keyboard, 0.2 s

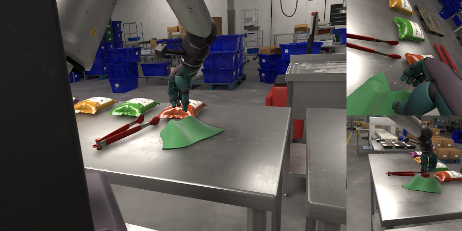R 6 206 833, 0 100 1, -44 -1 90, 44, tips 15 17 125, 21 76 126, 4 77 125, -12 77 121, -27 80 110. Camera 297, -2 27 96, 100 7 0

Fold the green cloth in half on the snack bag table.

> d1 f2 w3 q8
